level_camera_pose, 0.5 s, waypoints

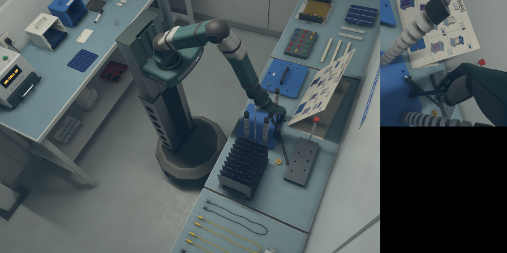R 214 1414 841, -3 95 -31, 100 0 -9, 3, tips 15 35 124, 24 55 125, 6 52 125. Base. Camera 1564, -14 85 52, 99 16 0
R554854460497595469600500491003t500500500i500500500m500500500 B500500500

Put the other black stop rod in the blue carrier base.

R554855460497595469600500491003t500499500i500501500m500501500
